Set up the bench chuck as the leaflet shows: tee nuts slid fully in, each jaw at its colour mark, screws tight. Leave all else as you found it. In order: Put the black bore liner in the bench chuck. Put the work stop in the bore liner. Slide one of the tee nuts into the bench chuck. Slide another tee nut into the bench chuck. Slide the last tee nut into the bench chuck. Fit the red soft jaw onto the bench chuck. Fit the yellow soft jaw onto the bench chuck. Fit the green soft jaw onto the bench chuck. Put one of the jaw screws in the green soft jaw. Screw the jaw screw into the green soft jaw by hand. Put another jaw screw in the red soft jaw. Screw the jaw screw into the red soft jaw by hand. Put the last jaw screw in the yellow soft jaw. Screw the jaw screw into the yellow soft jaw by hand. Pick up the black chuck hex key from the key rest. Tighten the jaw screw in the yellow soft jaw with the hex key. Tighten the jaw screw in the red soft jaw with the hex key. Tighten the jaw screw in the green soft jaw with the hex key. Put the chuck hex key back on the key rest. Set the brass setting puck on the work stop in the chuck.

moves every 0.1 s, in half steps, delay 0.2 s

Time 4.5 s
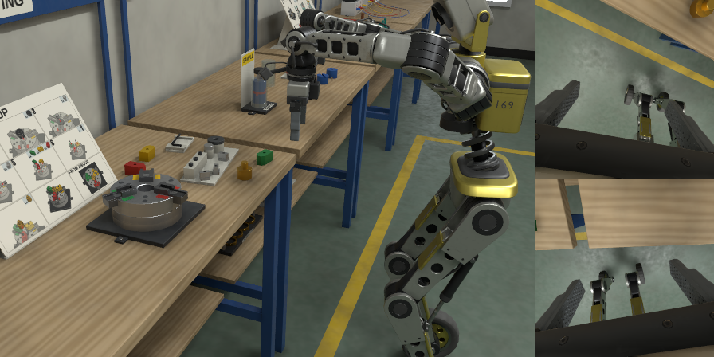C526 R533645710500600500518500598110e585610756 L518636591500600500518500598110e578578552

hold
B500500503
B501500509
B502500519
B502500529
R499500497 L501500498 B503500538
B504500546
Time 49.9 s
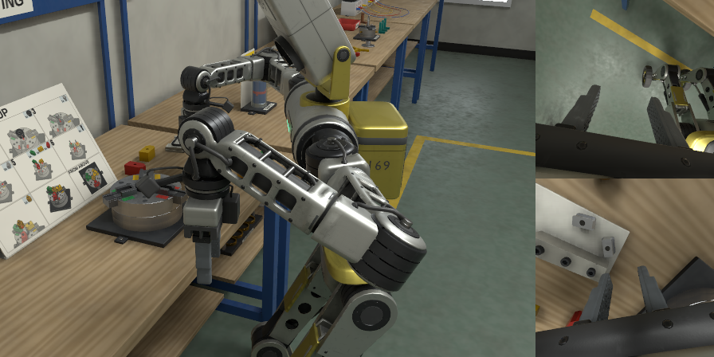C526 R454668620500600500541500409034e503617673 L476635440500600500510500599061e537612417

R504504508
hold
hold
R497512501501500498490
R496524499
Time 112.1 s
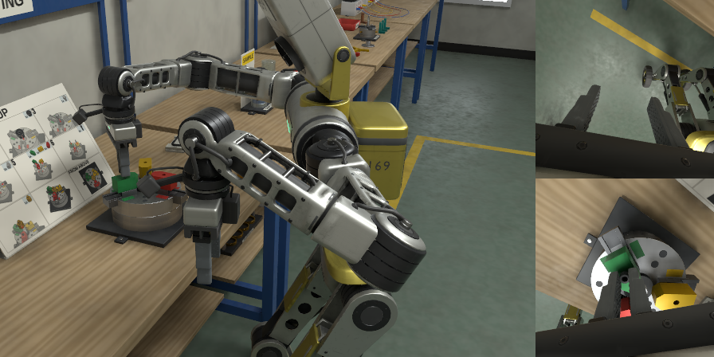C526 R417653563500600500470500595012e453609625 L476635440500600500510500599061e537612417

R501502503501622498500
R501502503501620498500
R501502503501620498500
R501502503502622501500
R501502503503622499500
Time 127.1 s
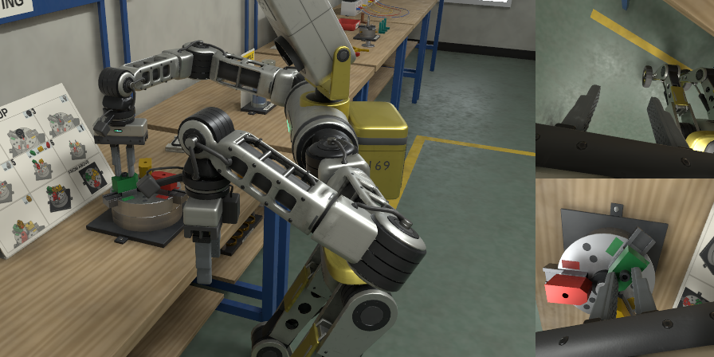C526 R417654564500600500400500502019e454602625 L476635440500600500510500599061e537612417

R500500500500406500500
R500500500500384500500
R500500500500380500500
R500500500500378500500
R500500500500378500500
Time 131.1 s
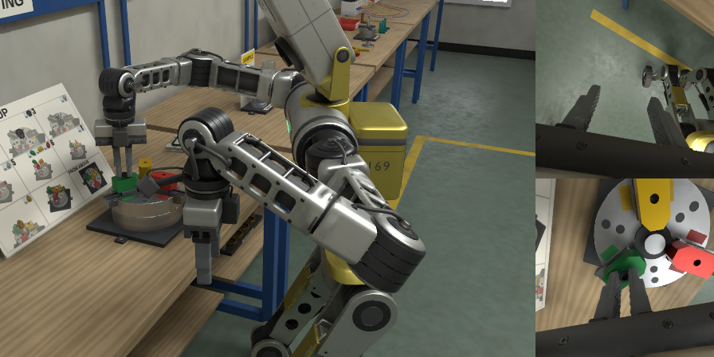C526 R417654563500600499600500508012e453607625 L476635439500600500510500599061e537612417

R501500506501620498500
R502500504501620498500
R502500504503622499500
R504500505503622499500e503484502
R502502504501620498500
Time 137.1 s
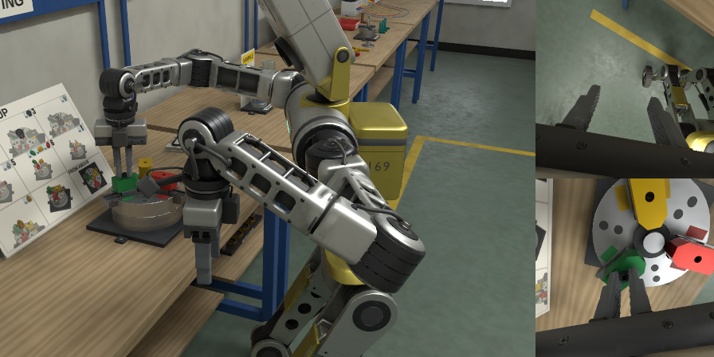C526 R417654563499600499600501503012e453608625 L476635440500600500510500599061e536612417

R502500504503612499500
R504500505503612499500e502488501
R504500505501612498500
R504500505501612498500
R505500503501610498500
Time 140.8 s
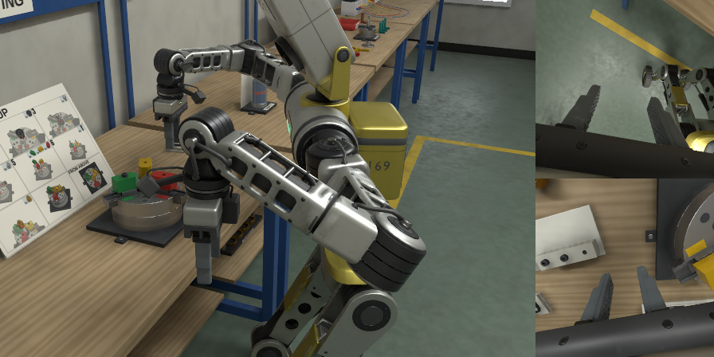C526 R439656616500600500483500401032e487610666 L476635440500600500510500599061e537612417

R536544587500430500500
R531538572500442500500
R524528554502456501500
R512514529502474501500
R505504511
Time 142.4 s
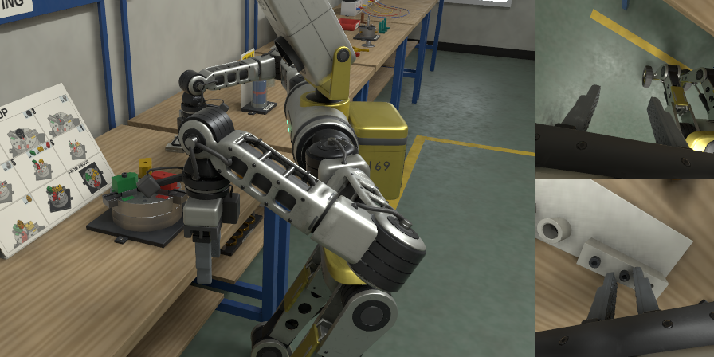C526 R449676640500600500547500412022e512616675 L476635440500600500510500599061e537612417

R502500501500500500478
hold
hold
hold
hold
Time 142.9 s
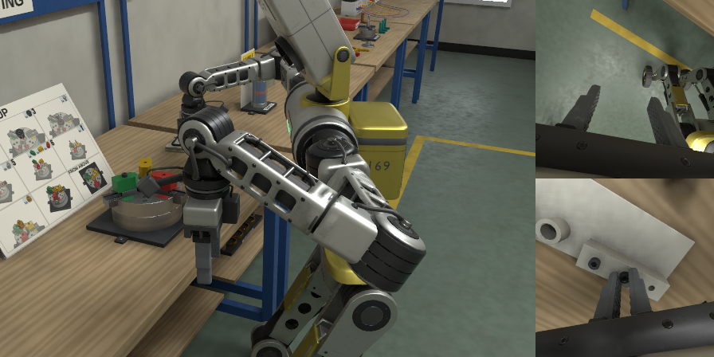C526 R449677640500600500547500412012e512616675 L476635440500600500510500599061e537612417

hold
R498486499
R498468499
R499452497500498500500
R499442494500492500500
R498444484501476498500
R496450471501460498500
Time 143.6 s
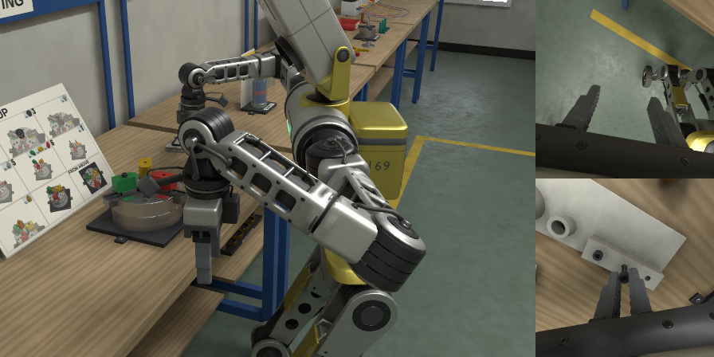C526 R449669639500600500548500413012e512615675 L476635440500600500510500599061e537612417

R495460458500442500500e468486493 Le499500502
R493468450500430500500
R492472447500426500500
R492474447498424499500
R492474447498424499500
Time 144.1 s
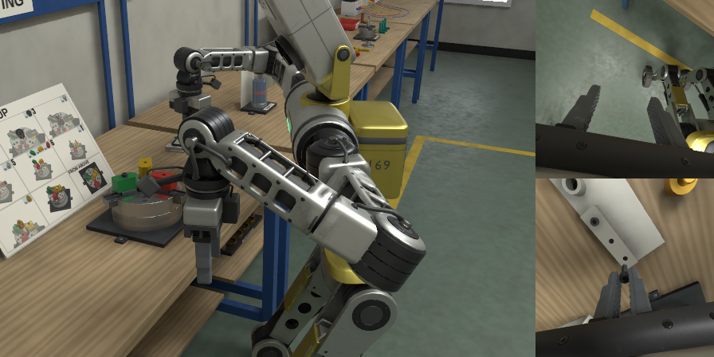C526 R448657629500600500584500445012e505613674 L476635440500600500510500599061e537612417

R494474445500424500500
R494472445500424500500e454482479
R492472447500424500500e457478478
R492472447500426500500
R492474447500426500500
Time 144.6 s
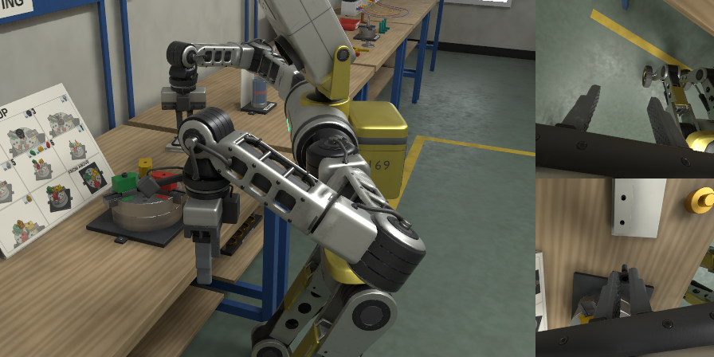C526 R446650615500600500599500514012e492610669 L476635440500600500510500599061e537612417

R491474446500424500500
R492474447498424499500
R492478447498424499500
R494484445500424500500e458486462
R494492445500424500500e461486462
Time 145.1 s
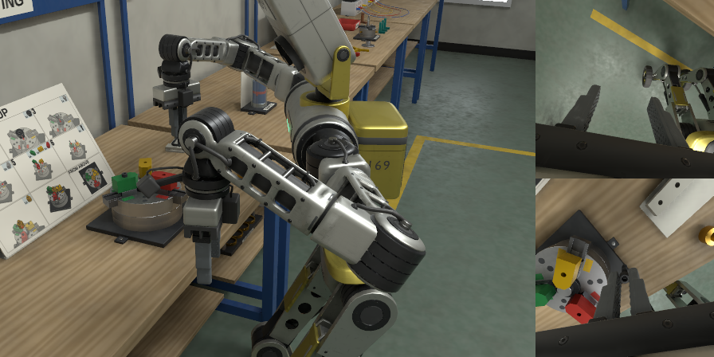C526 R443643600500600500566500575012e480606661 L476635440500600500510500599061e537612417

R492496447499426502500
R492498447499426502500
R492500447500424500500
R491500446500424500500
R491500446500424500500
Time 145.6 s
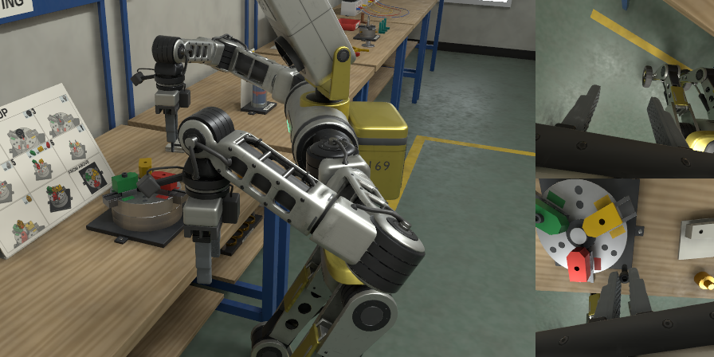C526 R441641586500600500502500600012e469604651 L476635440500600500510500599061e536612417

R492500447500424500500
R494502448500426500500e473498458
R495508453500434500500e476502460
R495514461499446502500e482506469
R495520475497464501500
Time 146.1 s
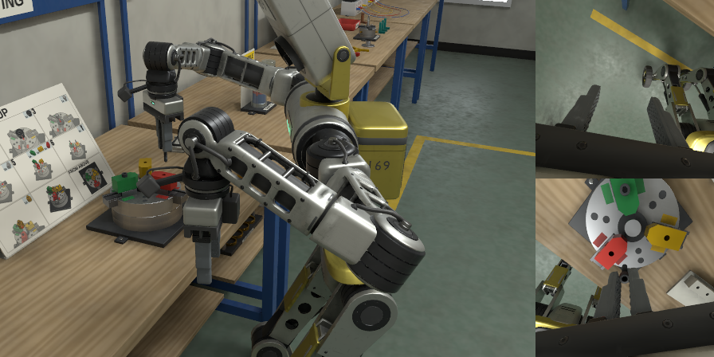C526 R439642571500600501437499578012e460604639 L476635440500600500510500599061e536612417

R498520489500482500500
R501514496500494500500
R501506498
hold
hold
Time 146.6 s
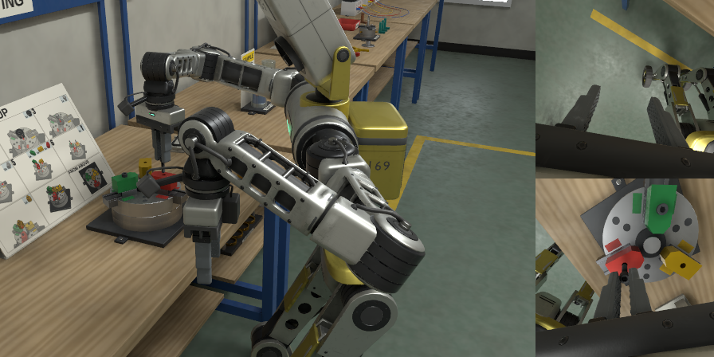C526 R439646566500600500421500561012e457606634 L476635440500600500510500599061e536612417

hold
R499502502501500498500
R499506502
R502510501
R502516501
R500520500
R500524500
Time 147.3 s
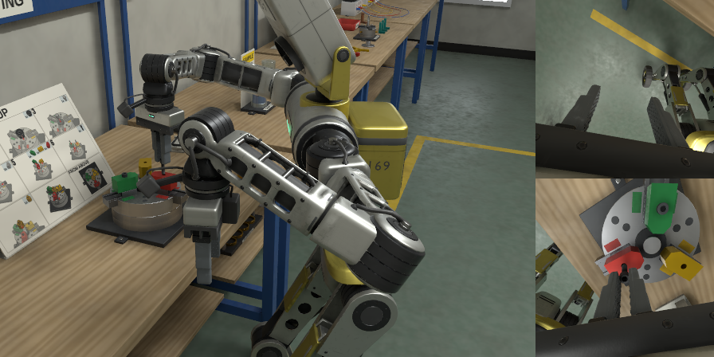C526 R439647567500600500421500561012e457607635 L476635440500600500510500599061e536612417

R501524498
R500520500
R500514500
hold
R500502500
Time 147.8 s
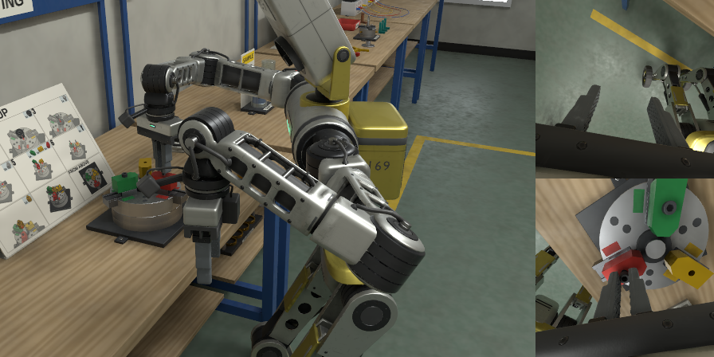C526 R439653567500600500421500561012e457610635 L476635440500600500510500599061e536612417

hold
hold
R497502501500550500500
R497502501500600500500
R497502501500620500500
R497502501500620500500e502488501
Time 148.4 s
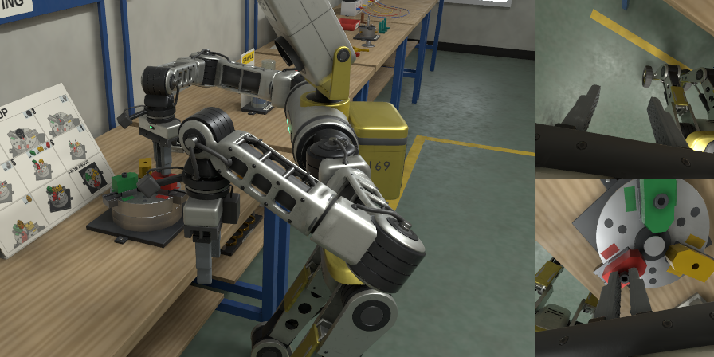C526 R439654567500600500438500578012e457610635 L476635440500600500510500599061e536612417

R497502501500622500500
R497502501499622502500
R497502501501622503500
R497502501502622501500
R497502501500622500500e504488505
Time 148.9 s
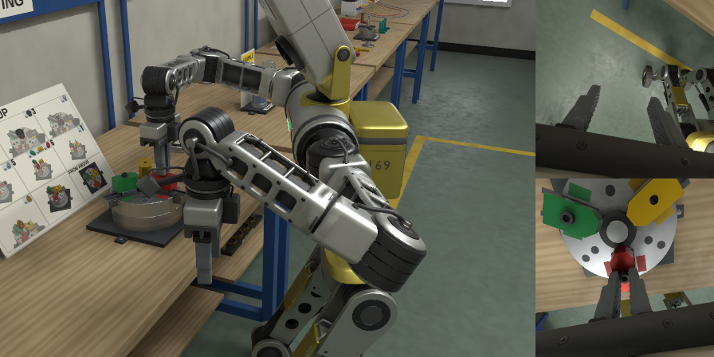C526 R439654567500600500543500590012e458608636 L476635440500600500510500599061e537612417

R497502501499620502500
R497502501499622502500
R497502501500622500500
R499502502500622500500
R499502502502622501500e503484502
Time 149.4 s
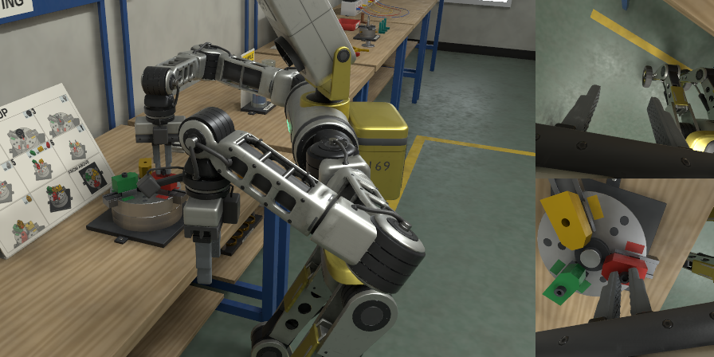C526 R439654567500600500600500500012e458606636 L476635440500600500510500599061e536612417

R497502501502622501500
R497502501500620500500
R497500501499620502500
R499500502502620501500
R499500502502622501500
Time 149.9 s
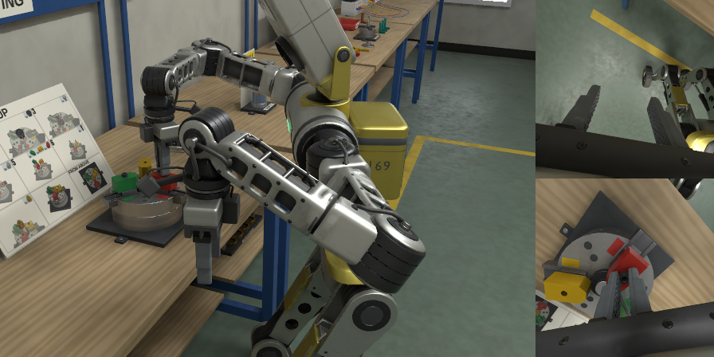C526 R439654567500600500544500410012e459603636 L476635440500600500510500599061e536612417

R499500502500622500500e504482501
R499500502500620500500
R497500501500620500500
R497500501502622501500
R497500501502614501500
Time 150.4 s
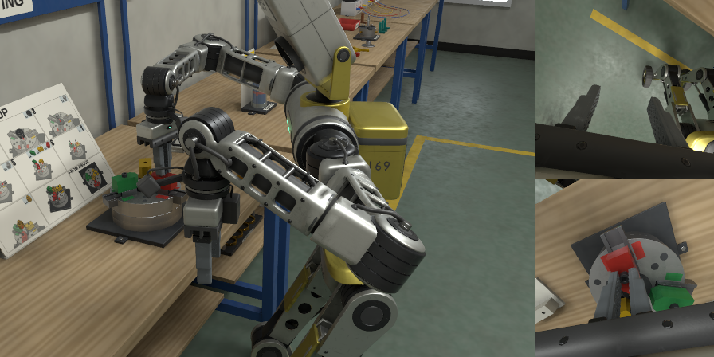C526 R439654567500600500438500421012e459599636 L476635440500600500510500599061e536612417

R497500501499570502500
R497500501499526502500
hold
hold
R497500501500498500514
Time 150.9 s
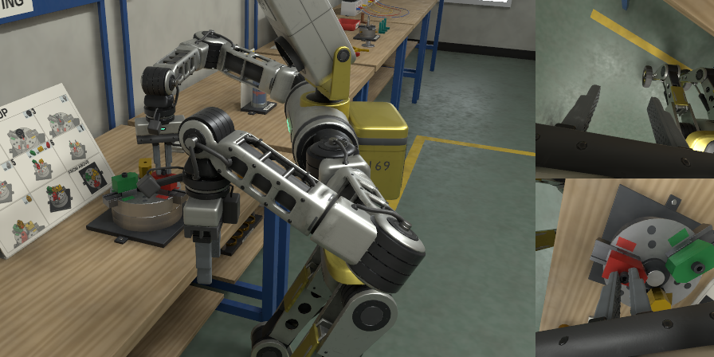C526 R439654567500600500403500476012e460597636 L476635440500600500510500599061e536612417

R497500501500498500507
hold
hold
R501500498502492501500
R500500500500450500500
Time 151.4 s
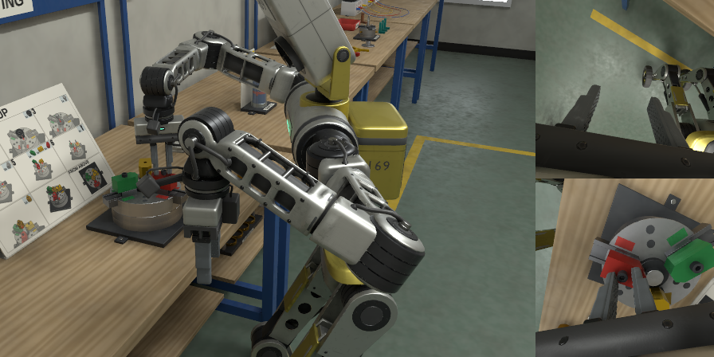C526 R438654567501600500403500476019e460597636 L476635440500600500510500599061e536612417

R500500500500404500500
R500500500499384502500e499508502
R500500500500380500500
R500500500500380500500
R500502500500380500500
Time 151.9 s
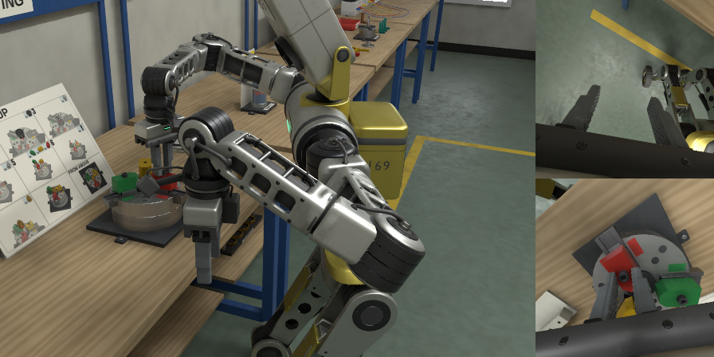C526 R438654567500600500441500419019e459599636 L476635440500600500510500599061e536612417

R500500500500380500500
R500500500500378500500
R500500500500378500500e499508502
R500500500500380500500
R500500500500380500500
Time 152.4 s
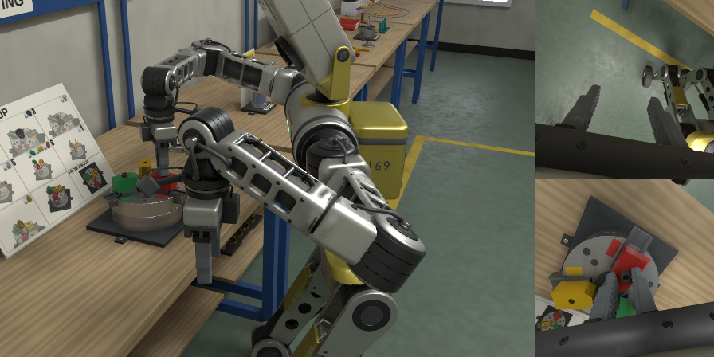C526 R438654567500600500547500412019e459603636 L476635440500600500510500599061e536612417

R500500500500380500500
R500500500500380500500
R500500500500380500500e501506503
R500500500500378500500
R500500500500378500500
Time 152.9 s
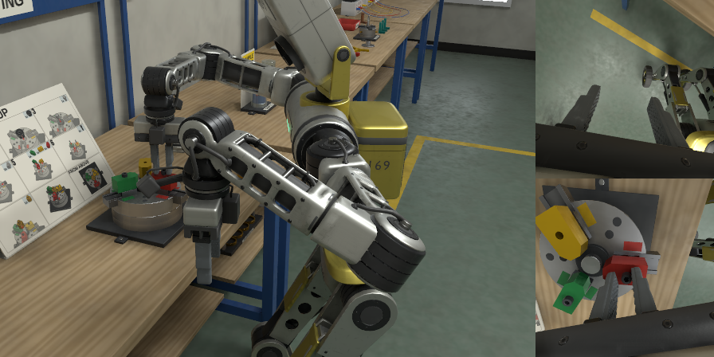C526 R438654567500600500600500504019e458606636 L476635440500600500510500599061e537612417

R500500500500380500500
R500500500500380500500
R500500500500380500500e498504496
R500500500501380498500
R500502500500378500500
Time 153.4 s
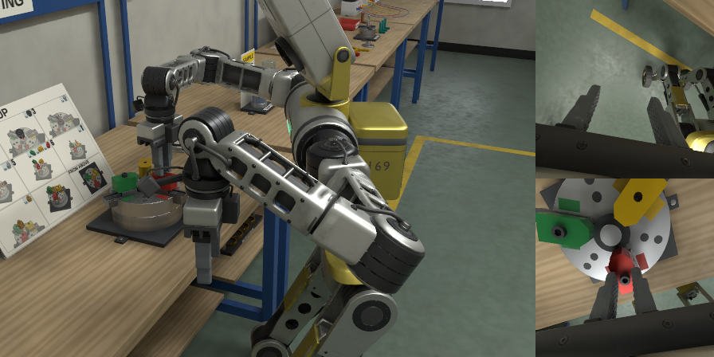C526 R438654567500600500540500592019e458608636 L476635440500600500510500599061e536612417

R500502500500378500500
R500500500500380500500
R500498500500388500481
R500500500500428500500
hold
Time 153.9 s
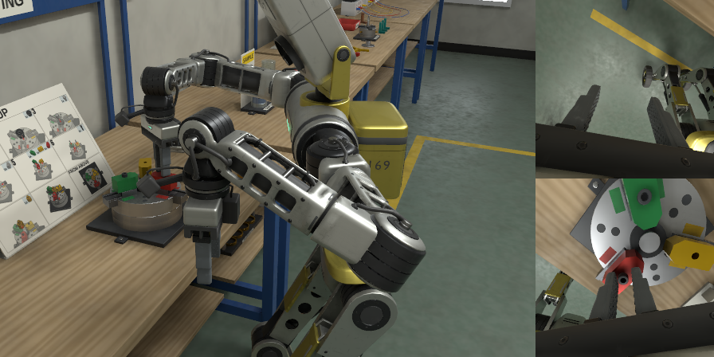C526 R438654567500600500435500576018e457610635 L476635440500600500510500599061e537612417

hold
R499500502502508501500e502492504
R499500502502550501500e502488501 Le502498501
R499500502500596500500
R499500502500618500500
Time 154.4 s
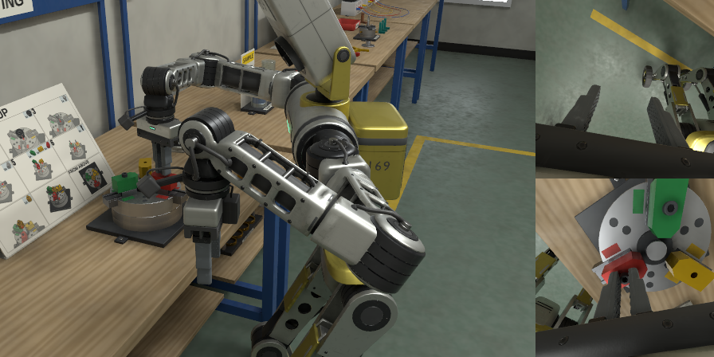C526 R439654566500600500424500565012e457611635 L476635440500600500510500599061e536612417

R499500502500620500500
R499500502500622500500
R499500502500622500500
R500500500502620501500e502486501
R498500499502620501500
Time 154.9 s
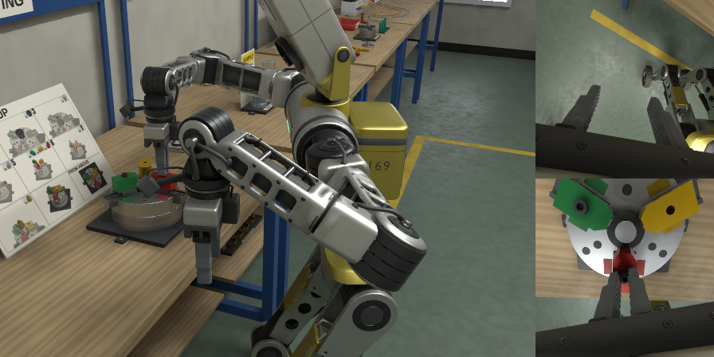C526 R439654567501600500522500597012e458609636 L476635440500600500510500599061e537612417

R498500499500620500500
R498500499499622502500
R498500499499622502500
R497500501499620502500e503486502
R497500501500620500500
